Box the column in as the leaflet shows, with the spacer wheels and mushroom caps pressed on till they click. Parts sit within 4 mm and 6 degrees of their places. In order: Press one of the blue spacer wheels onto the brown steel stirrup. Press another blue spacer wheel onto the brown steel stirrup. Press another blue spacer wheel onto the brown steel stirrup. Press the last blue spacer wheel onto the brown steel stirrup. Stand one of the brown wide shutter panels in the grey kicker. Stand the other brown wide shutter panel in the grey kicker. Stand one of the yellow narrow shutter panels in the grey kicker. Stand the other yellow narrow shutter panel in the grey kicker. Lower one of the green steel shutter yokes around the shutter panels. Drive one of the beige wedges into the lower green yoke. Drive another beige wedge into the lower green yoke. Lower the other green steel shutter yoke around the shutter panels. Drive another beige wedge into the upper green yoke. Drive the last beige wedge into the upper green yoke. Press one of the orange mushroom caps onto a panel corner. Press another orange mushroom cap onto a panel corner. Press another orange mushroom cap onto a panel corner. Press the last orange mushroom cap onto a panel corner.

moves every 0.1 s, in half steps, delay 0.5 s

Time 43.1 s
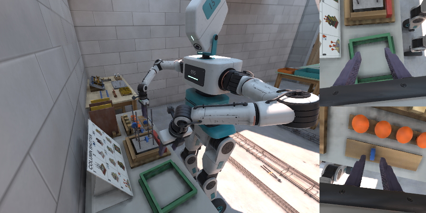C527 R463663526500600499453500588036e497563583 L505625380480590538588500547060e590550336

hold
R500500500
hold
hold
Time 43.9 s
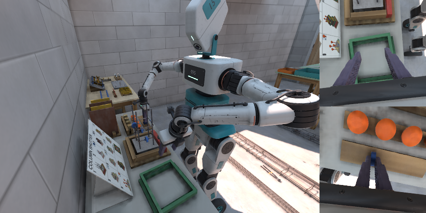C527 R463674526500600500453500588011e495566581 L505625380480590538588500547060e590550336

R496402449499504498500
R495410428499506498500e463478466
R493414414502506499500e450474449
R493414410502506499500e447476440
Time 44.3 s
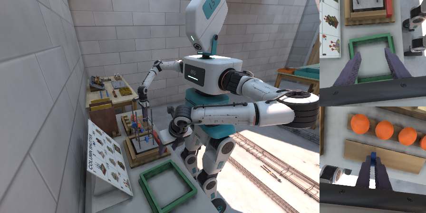C527 R463662525500600500453500588011e497563583 L505625380480590538588500547060e590550336

R493416408499506498500e451472434
R490420406
R495428401500504500500
R505442399500506500500
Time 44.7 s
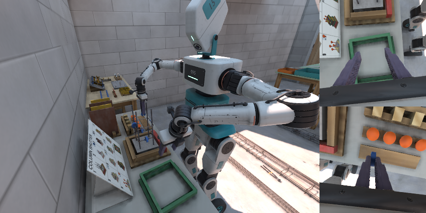C527 R462641510500600500456500590011e490558577 L505625380480591537588500547060e590551336

R518462401498504501500
R528482407
R533492407e480490420
R537496408e485486416
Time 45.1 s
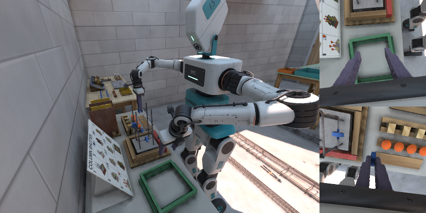C527 R460624489501600500459500591011e479552561 L505625380480591537588500547060e590551336

R538496412
R540496424
R548496459
R551500496
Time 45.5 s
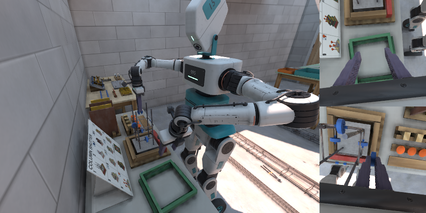C527 R465618468500600500461500592011e473549542 L505625380480591537588500547060e590551336

R547504514
R540508519
R525506513
hold
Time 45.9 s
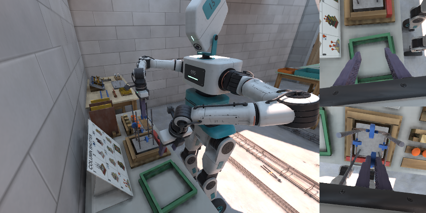C527 R474617452500600500461500592011e471548527 L505626380480591538588500547060e590551336

hold
hold
R498510501
R496520501502498499500
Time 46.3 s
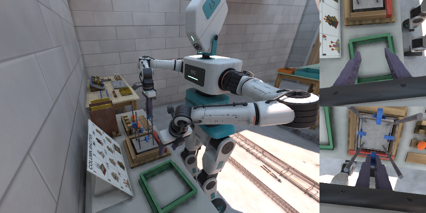C527 R483618455500600499461501592011e471548529 L505625380480590538588500547060e590551336

R494522502
R496520501
R498520501
R500520500
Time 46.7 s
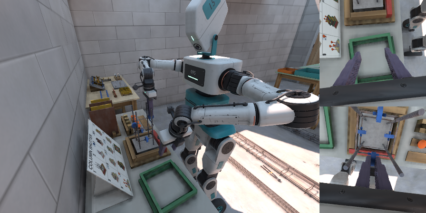C527 R483619455500600500461501592011e471549529 L505625380480590538588500547060e590551336

R500518500e500500500
R500516500
R498516501
R496514501
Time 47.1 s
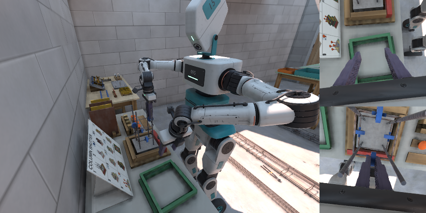C527 R482624455501600500460500592011e471551529 L505625380480591538588500547060e590551336

R497510503
R495510504
hold
hold
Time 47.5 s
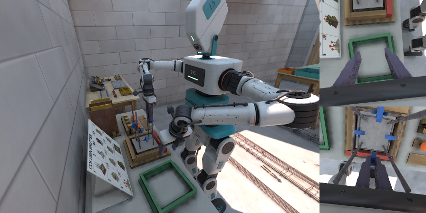C527 R482627455501600500460500592011e471552529 L505625380480590538588500547060e590551336

R495508504502500499515
hold
R497506503
R496504501
R499498498500500500500
R502498499
hold
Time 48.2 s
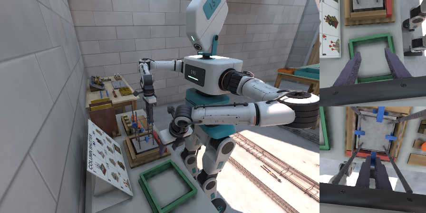C527 R482627455501600500460501592011e471552529 L505625380480590538588500547060e590551336

hold
R501468502
R503430501
R503396497
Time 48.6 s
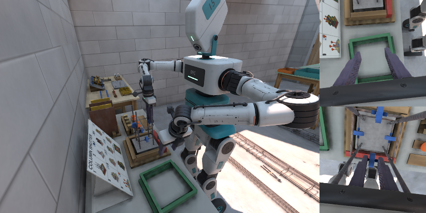C527 R482628455501600500460500592026e471553529 L505625380480590538588500547060e590551336

R503378495
R490382501500492500500e511442501
R472402511501480497510e510454505
R451448518504458494500
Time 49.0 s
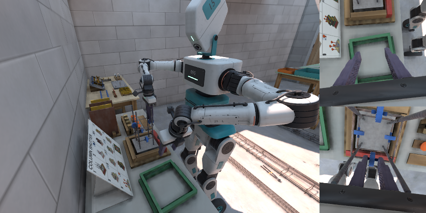C527 R482623456501600500460500592026e471549529 L505625380480591538588500547060e590551336

R436492523506436492500
R428512526508428493500
R429514527509428495500
R432512529510428497500e501490491
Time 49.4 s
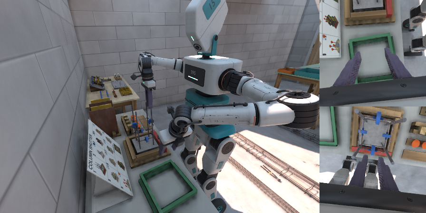C527 R480598456500600500456500590026e473538530 L505625380480590538588500547060e590551336

R432510531510428497500e504480492
R430508529510428499500e501494491
R429508527511426501500e499506492
R427510526511426503500e500504494
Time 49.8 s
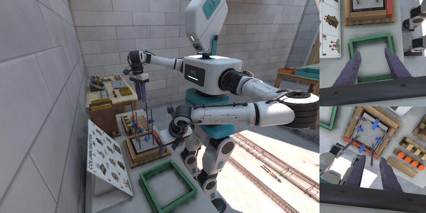C527 R466595461505600506420501560036e472541530 L505625380480591537588500547060e590551336

R425510527510428505500e499502496
R422508526510428505500e501500502
R423508523508426506500e500498506
R424508519509426508500
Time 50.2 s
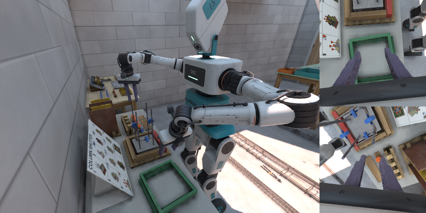C527 R451597468503599515400501509036e472540528 L505625380480591537588500547060e590551336

R427508520508428510500
R428506519506428511500
R428502517505426509500
R428504517505426509500
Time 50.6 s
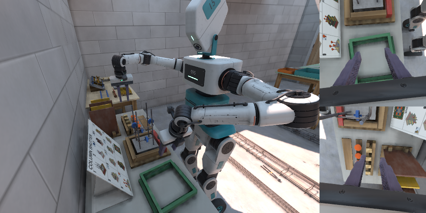C527 R434599474490597521411501455036e472540528 L505626380480591537588500547060e590551336

R425508516502428512500
R425510516500428513500
R427512515499428511500
R430518512499428511500
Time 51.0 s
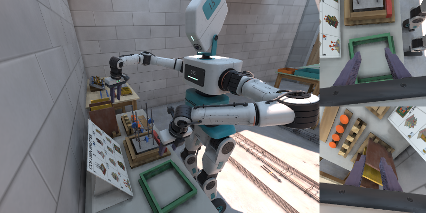C527 R418600479474595516448500414036e473542534 L505625380480590538588500547060e590551336

R438524510497434511500
R459538509498460507500
R480546504499486503500
R494532500
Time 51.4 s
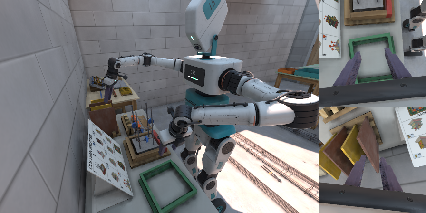C527 R401602482462592500502500400036e473546543 L505625380480590538588500547060e590551336

hold
hold
hold
hold
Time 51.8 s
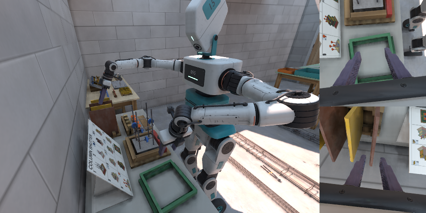C527 R390609485460590483539500408036e473553546 L505625380480591537588500547060e590551336

hold
R500518500
R502538499500498500500
R502544499e501512502
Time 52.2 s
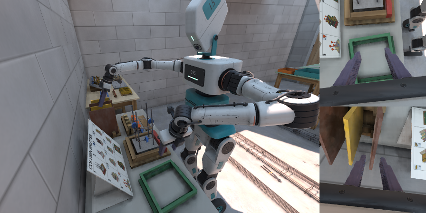C527 R390612485460590483539500408036e473553546 L505625380480590538588500547060e590551336

R504540499e501510504
R503532497e501508502
R502526499500500500464e503510503
R503516501
R501508502
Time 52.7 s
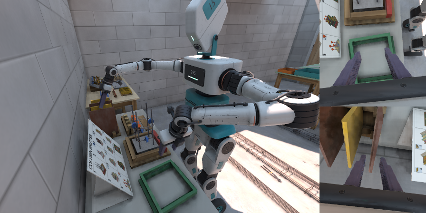C527 R390617485460590483540501408036e473556546 L505625380480591538588500547060e590551336

hold
hold
R500500500
hold
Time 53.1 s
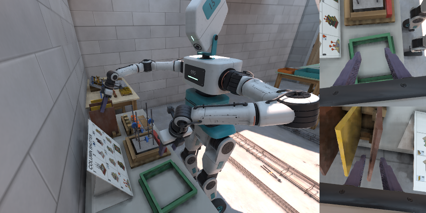C527 R390624484460590483540500408035e474558547 L505626380480591538588500547060e590551336

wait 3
R501500502
hold
hold
R500486500
R500468500
R499446498
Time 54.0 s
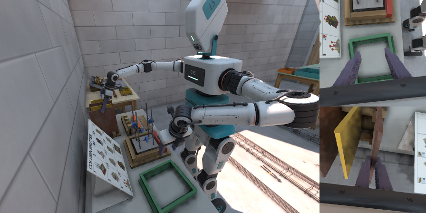C527 R390624485460590483540500408012e474558547 L505625380480590538588500547060e590551336

R506432500
R521416508
R542410520
R574440533e531472574
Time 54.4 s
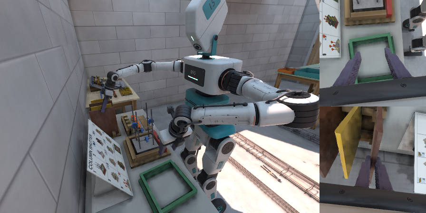C527 R391623485460590483540500408012e474557547 L505626380480591538588500547060e590551336

R598476543498500501500e540488590
R609496549e546502590
R605498545499502498500e550502581
R600498530499506498500
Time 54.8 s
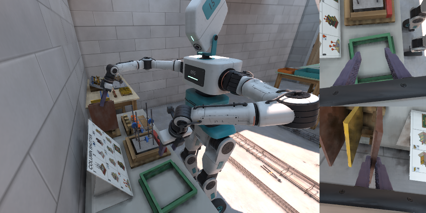C527 R394607486460590483540501408012e476550552 L505626380480590538588500547060e590551336

R592496516499514498500
R563498505501532497500
R535500499501548497500
R523502493500554500500
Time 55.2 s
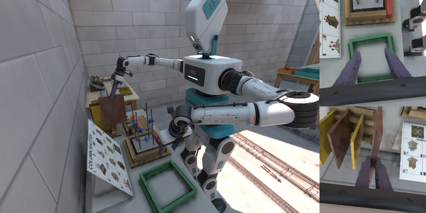C527 R415601495459589483540500408012e486549571 L505625380480590538588500547060e590550336

R522502489498556501500
R522500491500556500500e468486447
R520500491500556500500e471482444
R520500489498556501500
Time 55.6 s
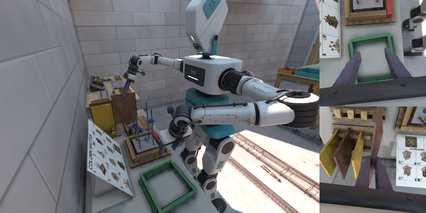C527 R432601498457590491522501403012e488548573 L505625380480591538588500547060e590551336

R523500488500556500500
R525498487500554500500
R530500490500554500500e486472444
R537500492499554503500e495454451
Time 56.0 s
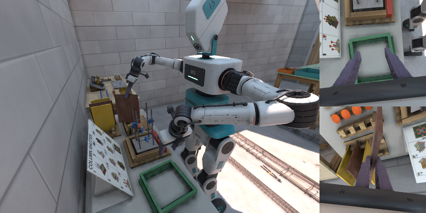C527 R436602497457590510479501402012e481545562 L505625380480591537588500547060e590551336

R549498490499550503500e500450454
R578502495500540500500e508444466
R604504502500532500500e515438476
R615506504500528500500e513452477
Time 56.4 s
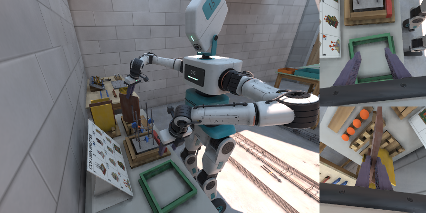C527 R442602494465590526441501420012e476542549 L505625380480591537588500547060e590551336

R613508497500526500500e505474469
R601510469501520497500e497488440
R589510437501510497500e496492411
R571508414e499496395
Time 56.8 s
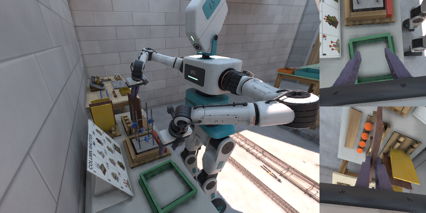C527 R456603493476590537417500445012e477530542 L505626380480591538588500547060e590551336

R554506402e505502393
R543508400e512508395
R535510407e518510406
R509512430498500501500e513512437
